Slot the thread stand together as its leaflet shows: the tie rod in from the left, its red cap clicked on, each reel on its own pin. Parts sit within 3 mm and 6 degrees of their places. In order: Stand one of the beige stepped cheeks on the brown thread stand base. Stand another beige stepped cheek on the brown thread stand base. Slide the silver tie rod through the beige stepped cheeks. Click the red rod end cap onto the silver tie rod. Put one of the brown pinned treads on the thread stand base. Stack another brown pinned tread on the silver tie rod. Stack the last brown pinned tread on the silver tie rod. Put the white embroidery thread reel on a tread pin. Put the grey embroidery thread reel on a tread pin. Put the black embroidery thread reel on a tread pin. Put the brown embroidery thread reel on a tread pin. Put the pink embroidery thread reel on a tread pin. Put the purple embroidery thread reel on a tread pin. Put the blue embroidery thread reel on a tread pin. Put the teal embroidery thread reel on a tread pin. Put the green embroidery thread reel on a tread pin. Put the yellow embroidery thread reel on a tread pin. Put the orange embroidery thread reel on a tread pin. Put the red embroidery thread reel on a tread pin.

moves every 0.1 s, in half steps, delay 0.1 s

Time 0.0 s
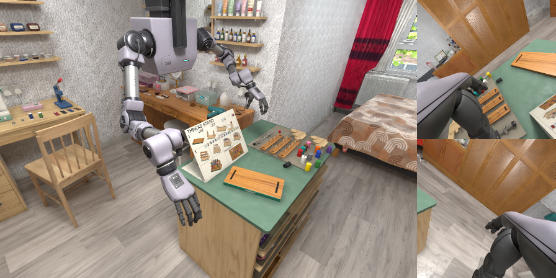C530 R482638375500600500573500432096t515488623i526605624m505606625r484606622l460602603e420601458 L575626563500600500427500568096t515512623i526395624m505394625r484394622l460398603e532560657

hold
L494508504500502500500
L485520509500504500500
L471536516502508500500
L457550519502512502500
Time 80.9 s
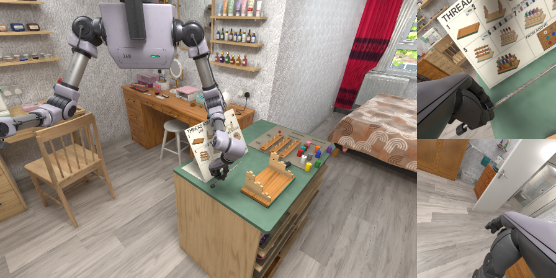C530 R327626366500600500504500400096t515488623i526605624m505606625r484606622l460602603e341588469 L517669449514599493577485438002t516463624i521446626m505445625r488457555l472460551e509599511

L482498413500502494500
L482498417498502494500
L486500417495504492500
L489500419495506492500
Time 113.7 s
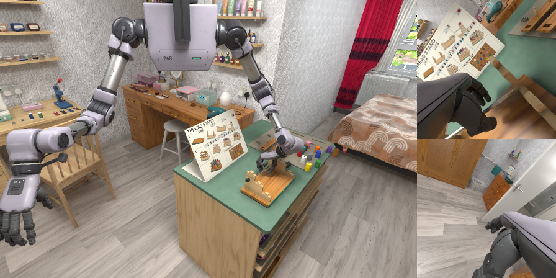C530 R384626350500600500513500401096t515488623i526605624m505606625r484606622l460602603e390588453 L579679480485598484573500432031t515476625i523430625m505430625r489460566l473462559e573587528

Lt500494500i500503500m500505500
hold
Lt500495500i500503500m500505500
Lt500495500i500503500m500505500
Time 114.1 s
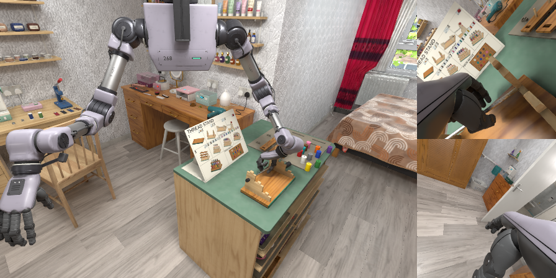C530 R384626350500600500513500401096t515488623i526605624m505606625r484606622l460602603e390588453 L579679480485598485573500432022t515471625i522433625m505435625r489460566l473462559e573587528

Lt500495500i500503500m500505500
Lt500495500i500503500m500505500
Lt500495500i500503500m500505500
Lt500495500i500503501m500505500
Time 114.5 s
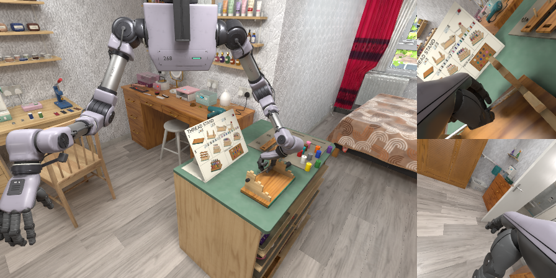C530 R384626350500600500513500401096t515488623i526605624m505606625r484606622l460602603e390588453 L579679480485598485573500432011t515465625i522436625m505441625r489460566l473462559e573587528

Lt500495500i500504501m500505500
Lt500500499i500505500m500500499
Lt500500499i499507499m500500499
Li499507499
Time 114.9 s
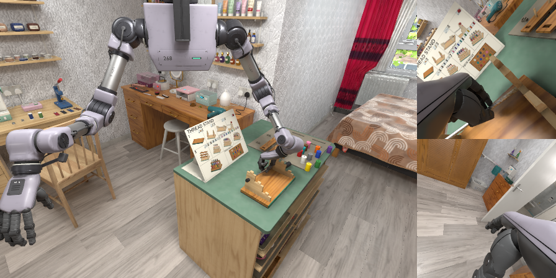C530 R384626350500600500513500401096t515488623i526605624m505606625r484606622l460602603e390588453 L579679480486598485573500432006t515463625i521441626m505442626r489460566l473462559e573587528

Li500502500
Lt501493498i500501499m500503499r500500499
L502498500t501487496i500503498m500505498r500500497l500500498
L504492502504500496500t502484494i500506497m500506497
L504484504507500491500t502486495r500500497l500500497
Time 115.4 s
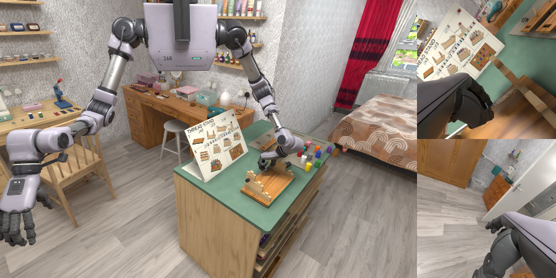C530 R384626350500600500513500401096t515488623i526605624m505606625r484606622l460602603e390588453 L579679480485598484573500432004t515462624i521443625m505443625r489460565l473462559e573587528

L506480504511500489500t502487496i499507498r500500497
L508476505511502489500t502488496m500506497r500500497l500500498
L511476507511502489500r500500497l500500498
L511476509513502489500
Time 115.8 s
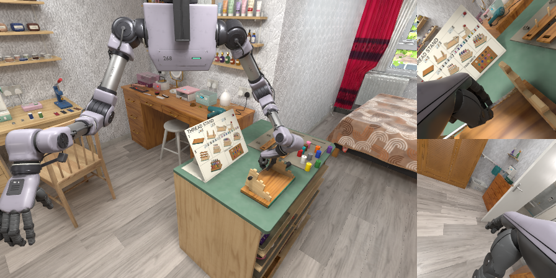C530 R384626349500600500513500401096t515488623i526605624m505606625r484606622l460602603e390588453 L580675480492599491573499431003t514461624i521443625m505444624r489460561l473462556e573587529

L513478511513502489500t503487495r500499497l500499498
L513482513511500491500
L509490511i499508497m500502500r500499498l500499498
hold
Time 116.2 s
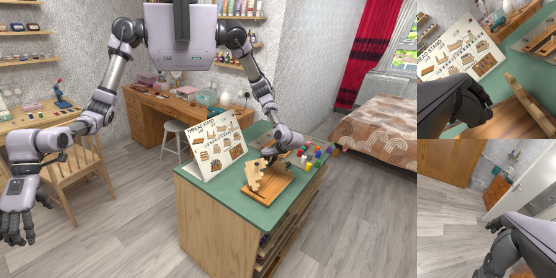C530 R384626349500600500513500401096t515488623i526605624m505606625r484606622l460602603e390588453 L582670481499600499572500431001t514460623i521442626m505446623r488459558l473462553e573586529

L504500506i499510496m500501500r500499499l500499498
hold
hold
hold
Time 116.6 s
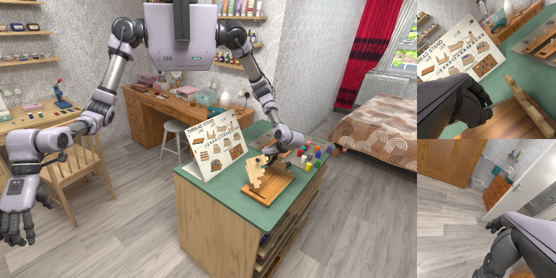C530 R384626349500600500513500401096t515488623i526605624m505606625r484606622l460602603e390588453 L582670482500600500573500431000t514460623i521442625m505447624r488458556l472461551e574586529

hold
Lt504489496r500499499l500499500
hold
hold
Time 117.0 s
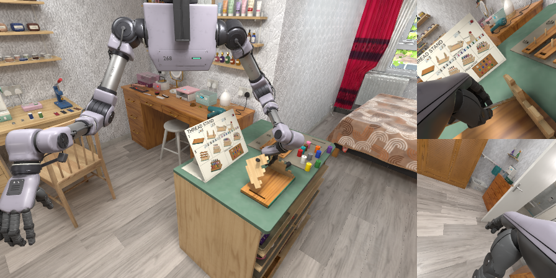C530 R384626349500600500513500401096t515488623i526605624m505606625r484606622l460602603e390588453 L582670482500600500573500431000t514460623i521442625m505447624r488457556l472460551e574586529

L507498510502500498500
L511494513
L515494517504500498500t504490497m500502499
L517498519
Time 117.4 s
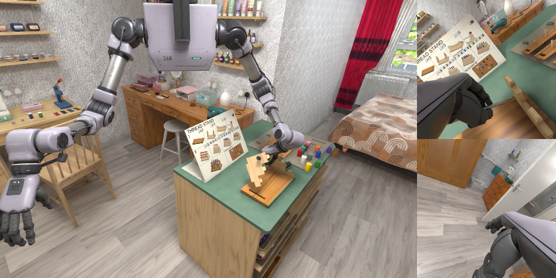C530 R384626349500600500513500401096t515488623i526605624m505606625r484606622l460602603e390588453 L583669482500600500573500431000t514460623i521442625m505447624r488457555l472460551e575585530

L517500519
L515502519
L511502515t504486495i499507497
hold
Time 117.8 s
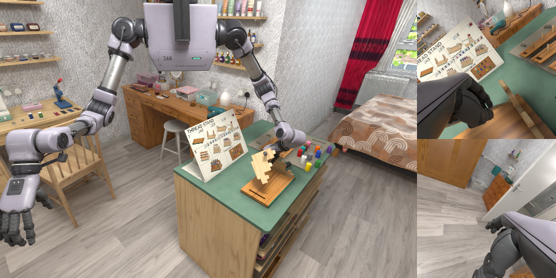C530 R384626349500600500513500401096t515488623i526605624m505606625r484606622l460602603e390588453 L585669485501600501573500431001t514462624i521444625m505447624r488457555l472459551e576584531

Li500504498m500504497
Li500503500m500506497
hold
Lt500492497i500503499
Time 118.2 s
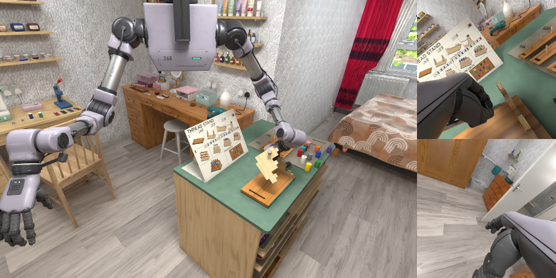C530 R384626349500600500513500401096t515488623i526605624m505606625r484606622l460602603e390588453 L586669486501600501573500431000t517459624i521446624m505445624r488457555l472459551e577583531

Lt500497499i500501499m500502499
Lt500501500i500500499m500499500
Li500499500
Lt500501500i500498500m500499500
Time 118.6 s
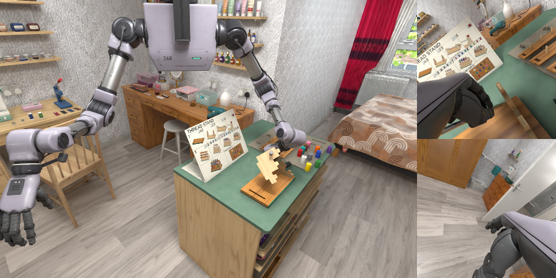C530 R384626349500600500513500401096t515488623i526605624m505606625r484606622l460602603e390588453 L586669486501600502573500431000t517461624i521446624m505444625r488457555l472459551e577583531

Lt499506500i501494501m500496500r500502504l500501503
Lt499510500i501490501m500492500r500503506l501502505
Lt499512500i501487501m500489500r500502507l501502506
Lt499510501i501490501m500490501r500501506l500502505
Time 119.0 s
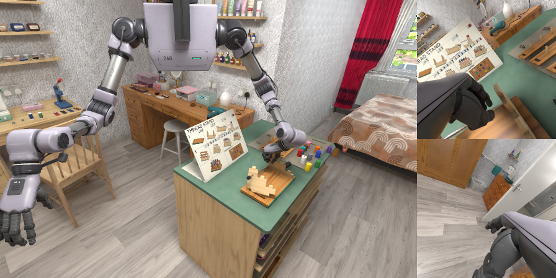C530 R384626350500600500513500401096t515488623i526605624m505606625r484606622l460602603e390588453 L586669486501600502573500431010t516466624i522440624m505440625r488459559l472461554e577583531

Lr500500504
Ll500500502
Lr500500501
Lt500501500r500500501
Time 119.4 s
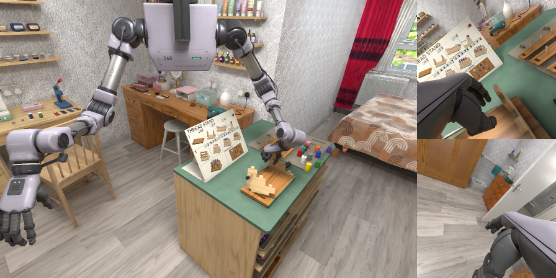C530 R384626350500600500513500401096t515488623i526605624m505606625r484606622l460602603e390588453 L586669486501600502573500431030t515476625i523430625m505430625r489460565l473462559e577583531

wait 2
L500478500
L498458498498500500500
L489458491494496500500
L471470480490490501500
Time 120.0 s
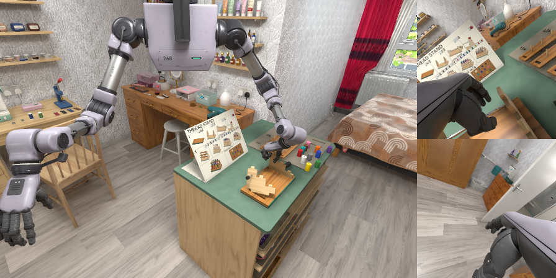C530 R384626350500600500513500401096t515488623i526605624m505606625r484606622l460602603e390588453 L586664486501600501573500431031t515476624i523430625m505430625r489460566l473462559e580579533

L450478465484486503500
L437482456482484503500
L443484462484486503500
L458488471488490503500
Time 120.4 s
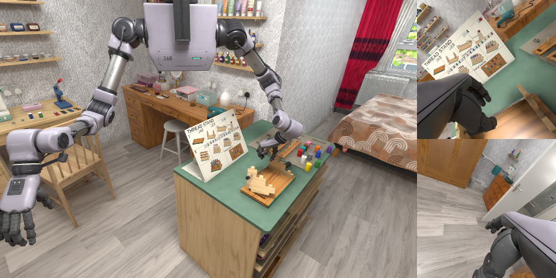C530 R384626350500600500513500401096t515488623i526605624m505606625r484606622l460602603e390588453 L577658479501600491579494439031t515476624i523430625m505430625r489460566l473462559e583576537

L481494485
hold
hold
hold
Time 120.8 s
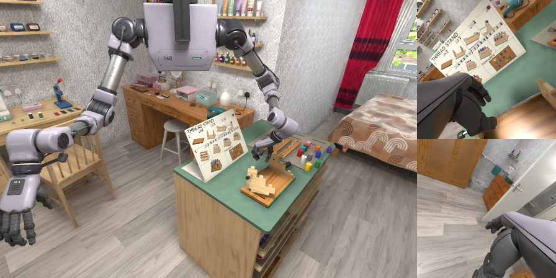C530 R384626350500600500513500401096t515488623i526605624m505606625r484606622l460602603e390588453 L571657474500599486581491443031t515476624i523430625m505430625r489460566l473462559e581577538

Lt500501500i500498500m500500499
Lt500508501i501490502m500509494
Lt500521502i502478502m500522478
Lt500530499i503472499m500522464
Lt500527497i502477497m500515460
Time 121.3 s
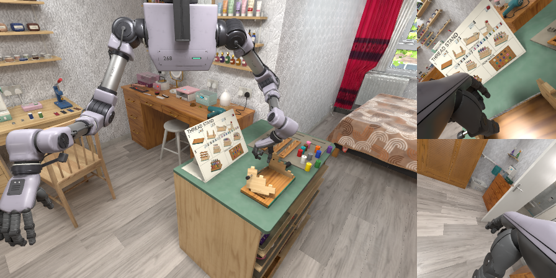C530 R384626350500600500513500401096t515488623i526605624m505606625r484606622l460602603e390588453 L571657475500599486581492443045t515491627i524413628m505448609r489460566l473462559e581576538

Lm500504474
hold
Lm500500496
hold
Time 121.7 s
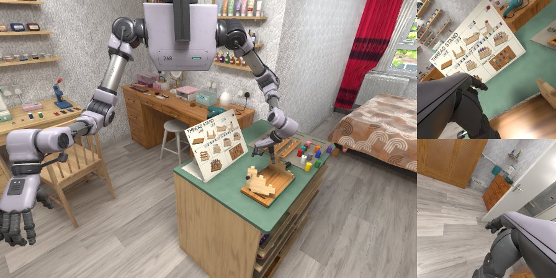C530 R384626350500600500513500401096t515488623i526605624m505606625r484606622l460602603e390588453 L571657475500599486581492443071t515512623i526395625m505456576r489460566l473462559e581576538

L492498495496498500500
L479492485492494501500
L460486473488490503500t500497501i499506501
L443480462484484503500t500494501i499509501
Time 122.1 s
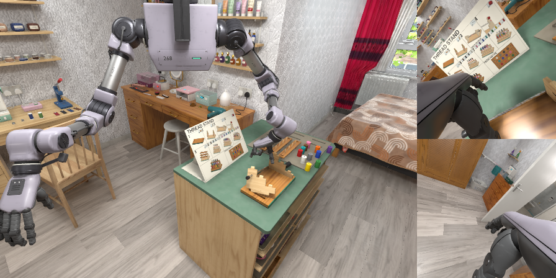C530 R384626350500600500513500401096t515488623i526605624m505606625r484606622l460602603e390588453 L568656472501598482583490445071t515512623i526396625m505457575r489460566l473462559e581576539

L441480462482482503500t500491501i499511500
L454486471482484503500t500490501i499510500
L475502480488490503500t500490500i499510500
L489520485t500489500i500505500
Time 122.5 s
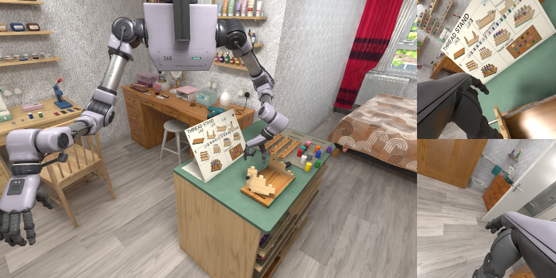C530 R384626350500600500513500401096t515488623i526605624m505606625r484606622l460602603e390588453 L557652465501595470589485457053t515501625i524410626m505457575r489460566l473462559e576579542

L495524488t500500499i500501500
Lt500491500i499512499m500500498r500500499l500500499
Lt500499500i500502500m500500499r500501500l500501500
L502500500t500495500i500503500
